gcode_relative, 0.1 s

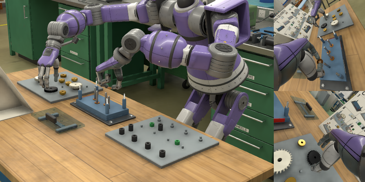R 572 -278 53, 1 0 -100, 86 51 1, 67, tips 15 6 124, 24 88 126, 6 88 125, -10 41 66. L 521 61 105, 0 0 -100, -43 90 0, 6, tips 18 -31 107, 19 -60 108, 7 -44 64, -10 -42 56. Base. Camera 1408 1311 662, -59 -73 -34, -78 63 1

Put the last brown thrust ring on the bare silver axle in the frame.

T1 G91 G1 X0.0 Y0.0 Z0.0 A0.0 B0.0 C0.0 S66.5
T2 G91 G1 X0.0 Y-0.7 Z-1.6 A0.0 B0.0 C0.0 S0.0
